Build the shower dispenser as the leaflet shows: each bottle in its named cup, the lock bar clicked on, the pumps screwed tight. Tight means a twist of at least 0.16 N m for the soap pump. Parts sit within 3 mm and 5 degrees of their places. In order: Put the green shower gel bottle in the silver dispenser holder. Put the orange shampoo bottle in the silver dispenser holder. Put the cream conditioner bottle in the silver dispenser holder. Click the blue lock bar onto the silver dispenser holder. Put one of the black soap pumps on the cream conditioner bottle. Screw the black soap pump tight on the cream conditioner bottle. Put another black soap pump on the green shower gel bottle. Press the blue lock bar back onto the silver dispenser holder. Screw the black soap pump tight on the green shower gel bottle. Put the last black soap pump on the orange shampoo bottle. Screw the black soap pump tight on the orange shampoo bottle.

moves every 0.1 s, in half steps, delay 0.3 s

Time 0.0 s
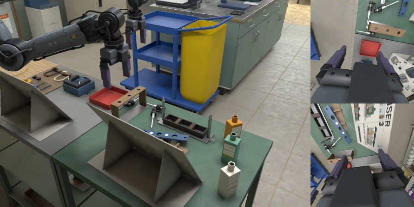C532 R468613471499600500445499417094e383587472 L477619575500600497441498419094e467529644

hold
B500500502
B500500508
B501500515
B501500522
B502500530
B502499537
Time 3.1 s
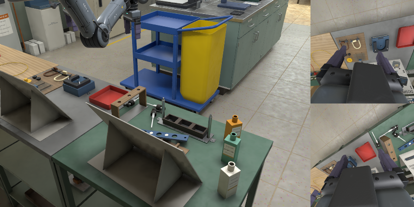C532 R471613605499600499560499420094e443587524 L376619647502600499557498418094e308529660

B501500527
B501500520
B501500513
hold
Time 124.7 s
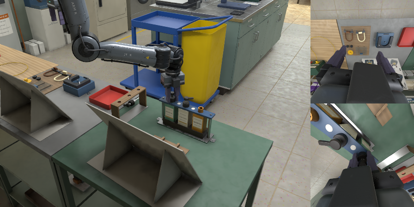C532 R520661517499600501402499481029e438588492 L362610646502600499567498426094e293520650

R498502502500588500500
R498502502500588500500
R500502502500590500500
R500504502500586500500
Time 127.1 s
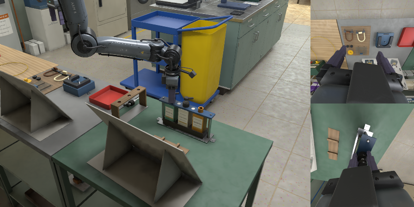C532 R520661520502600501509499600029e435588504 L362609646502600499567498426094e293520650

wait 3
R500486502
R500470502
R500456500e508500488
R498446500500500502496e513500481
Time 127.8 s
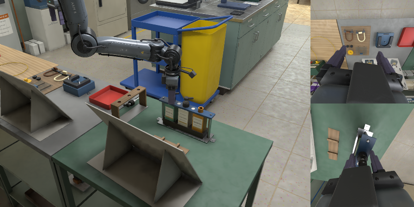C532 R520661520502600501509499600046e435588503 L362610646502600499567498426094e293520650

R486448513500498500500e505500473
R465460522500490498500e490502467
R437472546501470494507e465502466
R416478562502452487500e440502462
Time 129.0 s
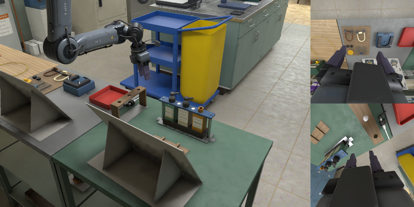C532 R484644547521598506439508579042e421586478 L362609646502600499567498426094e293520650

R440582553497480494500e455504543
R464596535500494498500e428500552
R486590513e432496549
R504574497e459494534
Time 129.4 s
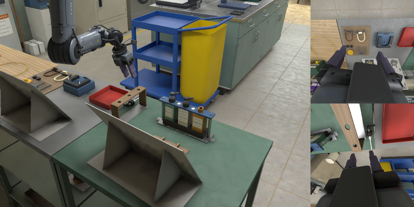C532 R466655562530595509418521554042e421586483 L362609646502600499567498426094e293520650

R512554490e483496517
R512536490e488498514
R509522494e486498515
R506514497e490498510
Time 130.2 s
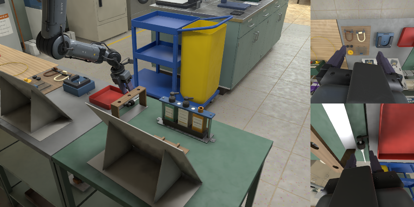C532 R466678563530595509418521553042e410585494 L362610646502600499567498426094e293520650

hold
hold
hold
R500510500
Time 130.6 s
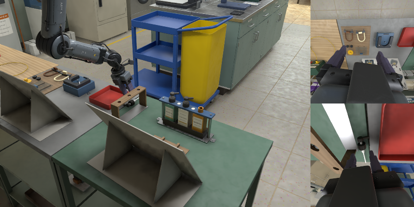C532 R466679563530595509418521553042e410585494 L362610646502600499567498426094e293520650

R502522498
R505536495500498500500
R507544493
R507540495
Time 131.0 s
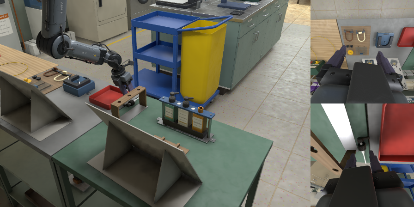C532 R466681563530595509418521553042e410586495 L362610646502600499567498426094e293520650

R504532497502500500460
R504524497500500500460
R504516497500500500460
R502508500
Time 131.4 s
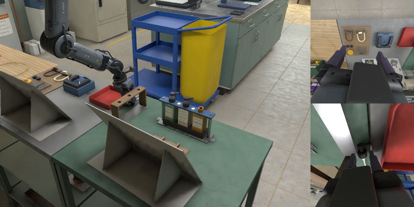C532 R468690562530595510417521552042e412586498 L362609646502600499567498426094e293520650

hold
hold
hold
R500500500500500500465
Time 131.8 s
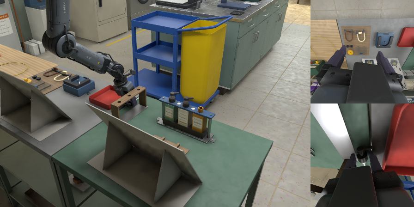C532 R468692561530595510417521553042e413586499 L362610646502600499567498426094e293520650

hold
hold
R496486503
R493470505e491500483
R484458511500498500500e486498480
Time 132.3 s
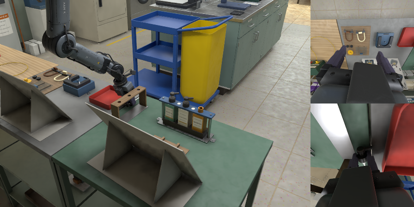C532 R468692561530595510417521553029e413586499 L362610646502600499567498426094e293520650

R480446514500496500500e482496481
R487420506499486496500e484494458
R505396495498470490500e498494431
R523390482497452484500e520494407
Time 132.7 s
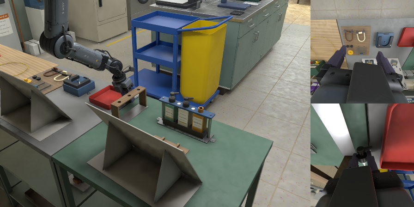C532 R465685563530595511417521552029e410586495 L362610646502600499567498426094e293520650

R537392477498436478500e541488391
R550392471495426470500e560478382
R561394467494422465500e572466379
R566400460493422461500e579452376
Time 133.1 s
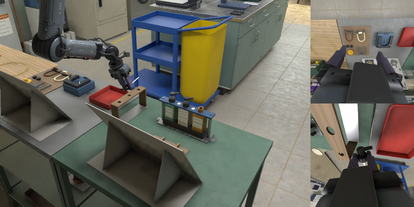C532 R467663561534592519408529526029e413584475 L362610646502600499567498426094e293520650

R568408449490422457500e588434377
R573416444487426451500e599416385
R580424445487428450500
R585432442486432446500
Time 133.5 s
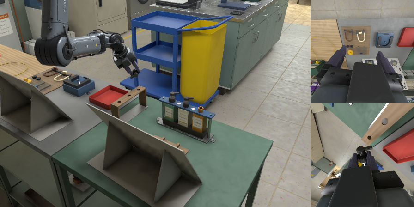C532 R479643553542584534416550478029e425577455 L362610646502600499567498426094e293520650

R588440435486436444500
R590450433483440440500
R593458430482442436500e580386469
R595468430482446434500e566404484
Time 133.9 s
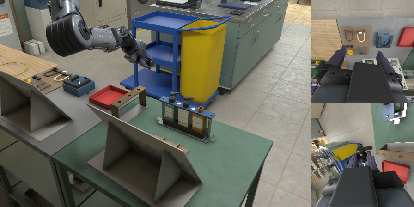C532 R499624538549569552472570434029e453549428 L362610646503600499567497426094e293520650

R597474428481452430500e548430495
R595484428483456428500e529466503
R595494428483460426500e514500508
R592508427482468432500
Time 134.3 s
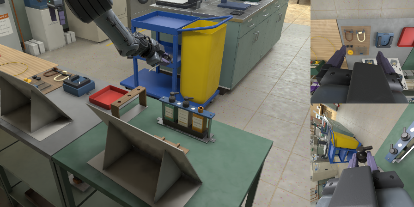C532 R520615522553553566537557426029e468527424 L362610646503600499567497426094e293520650

R587522432485476442500
R571536443491484459500
R549544459493490475500
R530540476496496487500
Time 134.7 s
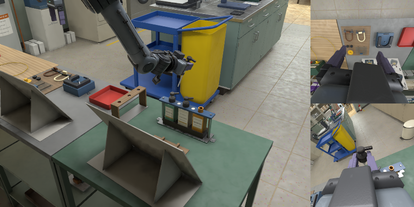C532 R541615506555534576577515438029e469532426 L362609646502600499567498426094e293520650

R514534489
R507524495
R504516497
R502510498
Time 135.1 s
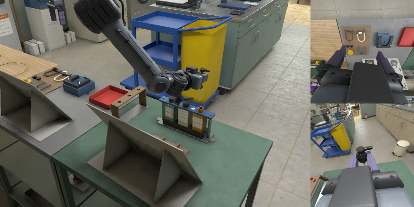C532 R550623498555527579582498443029e467544431 L362610646502600499567498426094e293520650

R500506500
hold
hold
hold
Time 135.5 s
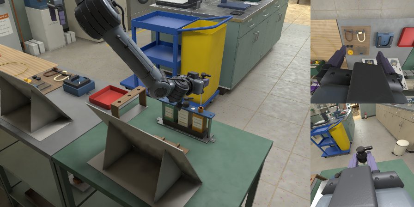C532 R551627497555527579582499443029e467546432 L362610646502600499567498426094e293520650

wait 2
R502506500
R502512498
R502520498
R500530498
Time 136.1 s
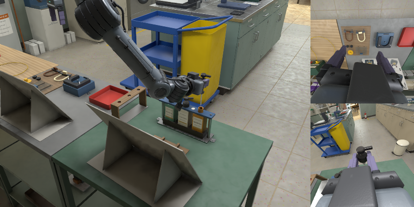C532 R551627497556527579582498443029e467546432 L362610646502600499567498426094e293520650

R500542500
R502552500
R502564500
R502568500
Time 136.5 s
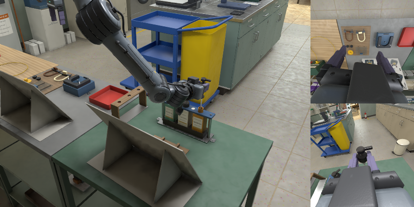C532 R551632497555527579582498443029e466550435 L362610646502600499567498426094e293520650

R500560500
R498546500
R498536500
R500530500
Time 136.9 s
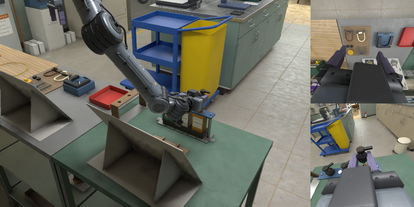C532 R552646497555527579582499443029e465562446 L362610646502600499567498426094e293520650

R502518500
hold
hold
hold
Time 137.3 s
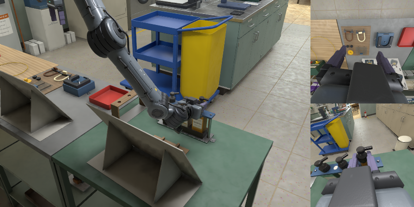C532 R551654497556527579582499443029e466569456 L362609646502600499567498426094e293520650

hold
R500502500
R498506502
R498510502
R500510502
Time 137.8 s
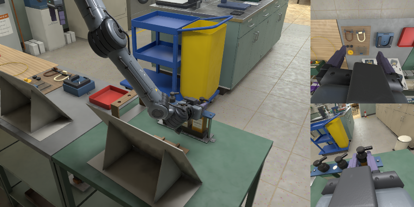C532 R552654497556527579582498443029e467569457 L362610646502600499567498426094e293520650

R500510500
R500510500
R500512500
R500510500
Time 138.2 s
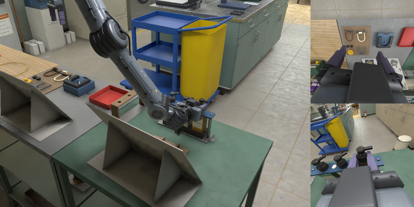C532 R551656497556527579582498443029e467571461 L362610646502600499567498426094e293520650

R500508500
R500504500
R500500500
hold
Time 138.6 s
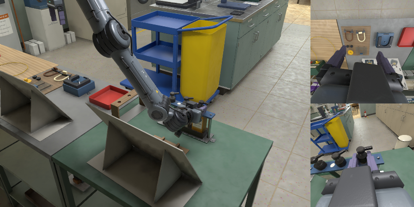C532 R551658497555527579582498443029e468572465 L362610646502600499567498426094e293520650

hold
hold
hold
hold
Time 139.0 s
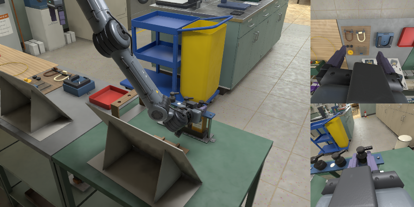C532 R552658497556527579582498443029e468572465 L362610646502600499567498426094e293520650

R500500500500500500517
hold
hold
hold
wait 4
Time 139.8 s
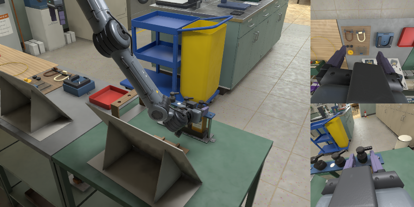C532 R551658497556527579582498443046e468572465 L362610646502600499567498426094e293520650

R492496489
R484492477496498499500
R480484465483496497500
R482476467466492494500
R486472480446484491500
R493474497432474492500
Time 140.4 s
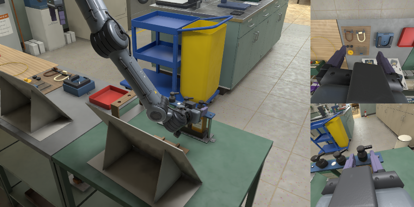C532 R549657494555529578582496443046e465568454 L362609646502600499567498426094e293520650

R499476508424466493500
R502478510422460496500
R506480511425454501500
R510482510426450507500
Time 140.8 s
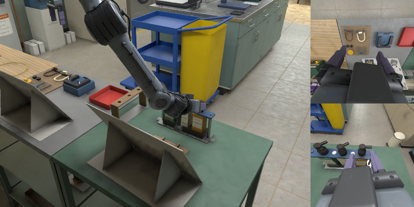C532 R547651491547559566588470464046e477542437 L362610646503600499567498426094e293520650

R511486514431446510500
R511490518438446515500
R512496520449452519500
R512502520461458519500
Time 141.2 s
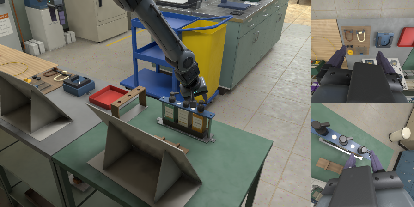C532 R549646494527590535592466517046e490529441 L362610646502600499567498426094e293520650

R507510517472468515500
R503514516482480511500
R500514512489488508500
R501512508495494505500
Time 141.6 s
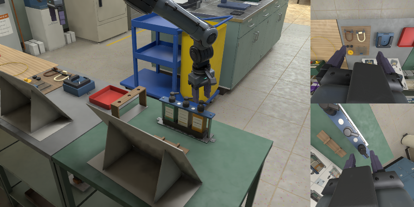C532 R551646497507599507582490557046e497538457 L362610646502600499567498426094e293520650

R501510504496498503500
R498508502
hold
hold
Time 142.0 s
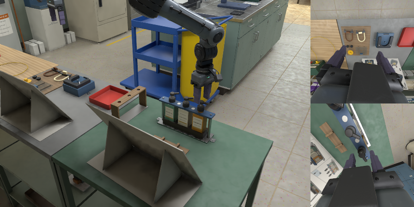C532 R551649499502600500577499564046e499541464 L362610646502600499567498426094e293520650

hold
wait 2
R500510498
R500522498
R500532500
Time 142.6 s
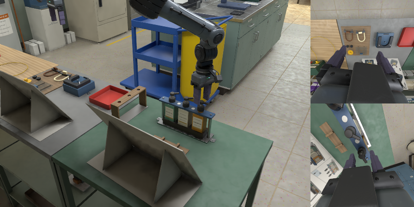C532 R551650499501600499577499564046e499542464 L362610646502600499567498426094e293520650

R503534504500500500460
R502530502500500500460
R500524500500500500460
R498514500
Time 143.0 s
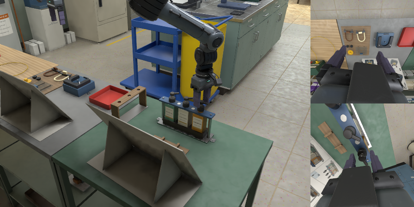C532 R551655499501600499577499564046e498545468 L362610646502600499567498426094e293520650

R500504500500500500460
R500500500500500500470
hold
hold
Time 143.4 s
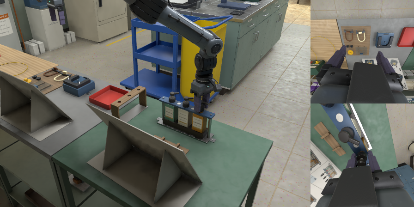C532 R551660499501600500577499564030e498547471 L362610646502600499567498426094e293520650

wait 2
R500502500500510500500
R500502500500532500500
R500504500500556500500
R500504500500576500500
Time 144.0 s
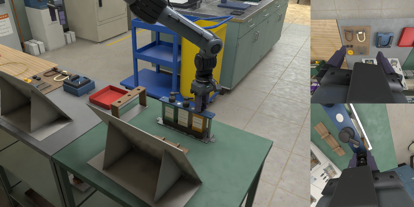C532 R551660499501600500579499562029e498547471 L362610646502600499567498426094e293520650

R500504500500586500500
R500504500500588500500
R500502500500590500500
R498502500500590500500
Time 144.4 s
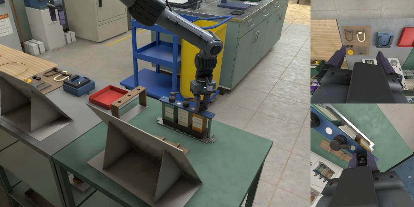C532 R552660499501600499598499521029e497549470 L362610646502600499567498426094e293520650

R498502500500590500500
R498504502500590502500
R498504502502588502500
R498502502502588500500
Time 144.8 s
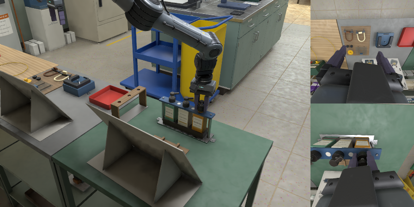C532 R552660498501600498589499455029e494552470 L362610646502600499567498426094e293520650

R498502502502590500500
R500504502502588500500
R500504502502588500500
R498502502502590500500
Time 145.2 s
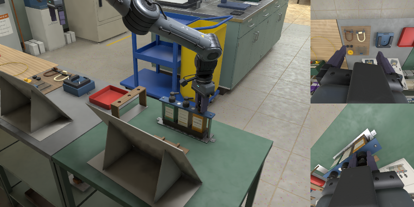C532 R552660497499600498532499405029e491556471 L362610646502600499567498426094e293520650

R498502502502588500500
R500502502502588500500
R501504504502588500500
R501502504502588500500
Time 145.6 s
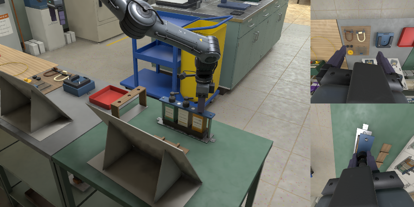C532 R551660497499600499465499406029e488560472 L362610646502600499567498426094e293520650

R500502502502588500500
R500504502502588498500
R500502502502588498500
R500502502500590500500
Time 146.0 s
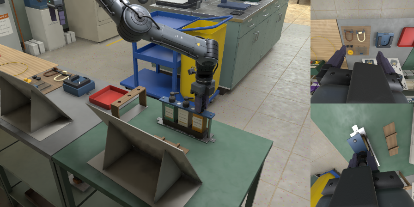C532 R550660497498600500414499449029e485564473 L362610646502600499567498426094e293520650

R503502504500590500500
R503502506502588498500
R503502504502588498500
R500502502500588498500
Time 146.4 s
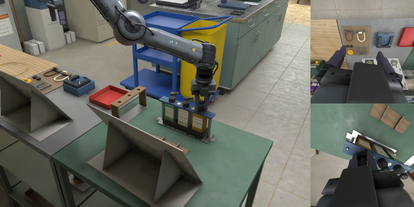C532 R549660498499600501401499515029e481568476 L362610646502600499567498426094e293520650

R500502502500588500500
R500502502500590500500
R500500502500588500500
R500502502500588500500
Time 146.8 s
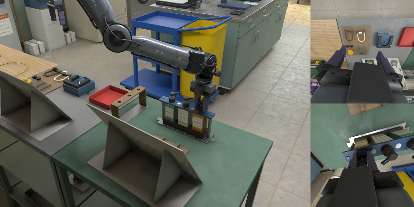C532 R550660498500600501433499574029e468578487 L362610646502600499567498426094e293520650

R501502504500588500500
R501502504500588498500
R501502504500588498500
R502502502500588500500
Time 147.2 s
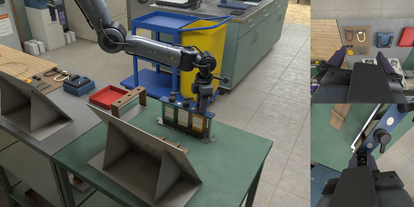C532 R550660499501600501486499599029e464581495 L362610646502600499567498426094e293520650

R502500502500588500500
R502502502500588500500
R502502502500588500500
R500500502500576500500
